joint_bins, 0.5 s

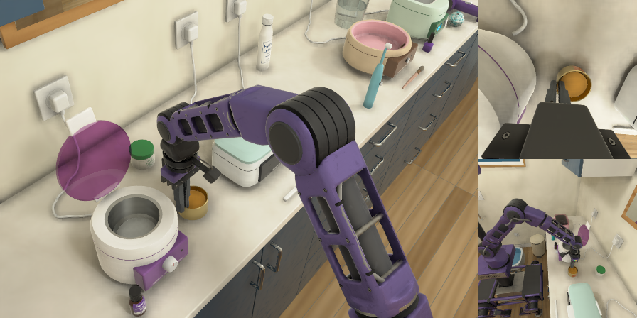R joints 12 39 3 90 -2 51 -10, 559 -93 883, 0 0 -100, 2 -100 0, 4. Torso joints 79. Camera 61 373 1719, 42 -56 -71, -76 -64 6

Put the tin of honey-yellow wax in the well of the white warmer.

128 122 128 125 128 137 128 0 128
